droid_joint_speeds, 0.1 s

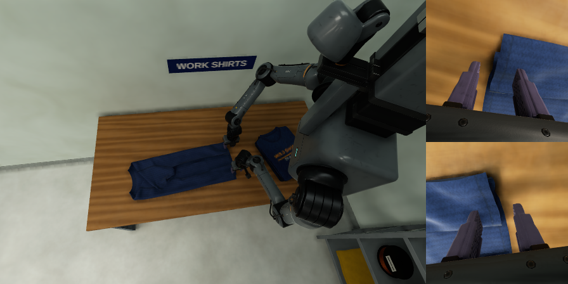R joints 50 29 -109 83 -45 -29 12, 332 -158 63, 1 1 -100, -81 -59 -1, 44. L joints -11 -2 -50 81 35 -72 -38, 228 -18 62, 1 1 -100, 81 59 1, 46. Torso joints 690. Base. Camera 310 450 1271, 10 -44 -89, -93 -36 8

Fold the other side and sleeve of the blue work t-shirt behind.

[-0.11, -0.07, -0.05, -0.19, 0.25, -0.01, -0.14, 0.49, 0.02, -0.09, 0.11, -0.28, -0.13, 0.21, 0.04, 0.48, 0.000, 0.000, 0.000, 0.00]
